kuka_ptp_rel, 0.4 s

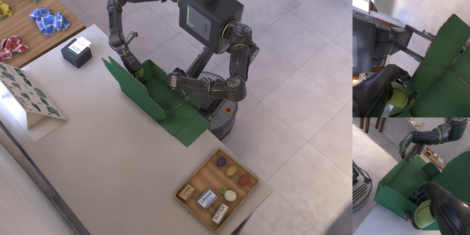R joints 73 49 -80 104 104 -60 -44, 428 -115 844, 0 2 -100, -2 100 2, 23, tips 15 29 123, 21 66 124, 4 68 124, -13 66 121, -28 68 109. L joints 96 40 -110 110 132 -66 -137, 330 65 852, 11 -50 -86, 99 2 12, 11, tips 16 -35 123, 21 -60 125, 4 -62 125, -12 -63 121, -27 -64 109. Torso joints 346. Base. Camera 1149 892 2506, -36 -35 -87, -72 70 1

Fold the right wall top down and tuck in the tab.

R: GRIP(8.1)
L: GRIP(2.3)
L: SET_thumb({thumb_x -0.4, thumb_y -3.7, thumb_z 1.0})
L: SET_index({index_x 0.3, index_y 6.1, index_z 1.0})
L: SET_middle({middle_x 0.0, middle_y 6.3, middle_z 0.9})
L: SET_ring({ring_x 0.0, ring_y 6.4, ring_z 0.1})
L: SET_little({little_x -0.2, little_y 6.8, little_z 0.0})
